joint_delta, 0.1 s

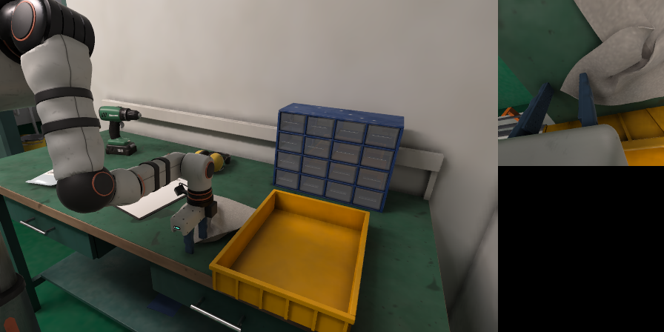R joints -21 22 106 21 -83 93, 277 -306 834, 2 1 -100, 100 6 2, 53. Torso joints 914. Camera -260 -701 1329, 83 40 -39, 45 -89 4

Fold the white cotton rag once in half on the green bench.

R500502497502503500485
